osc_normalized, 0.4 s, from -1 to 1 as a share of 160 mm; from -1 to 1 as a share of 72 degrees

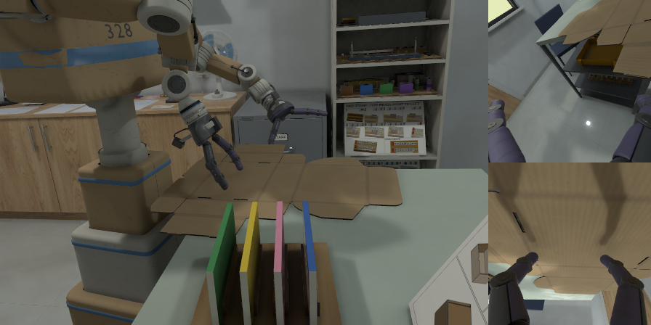R 329 -38 834, 47 3 -88, -8 100 0, 100, tips 0 -59 146, 0 58 147. L 405 364 821, 72 -51 -47, -69 -60 -39, 126, tips 0 102 126, 0 -102 128. Base. Camera 683 -842 1169, -35 88 -33, 94 34 -7

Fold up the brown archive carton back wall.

[-0.022, -0.002, -0.139, 0.006, -0.068, 0.001, -0.60, 0.000, 0.000, 0.000, 0.000, 0.000, 0.000, 0.523, 0.045, -0.009, -0.145, 0.169, 0.088, -1.00, 0.000, 0.000, 0.000, 0.000, 0.000, 0.000, 0.000, 0.000, 0.000]
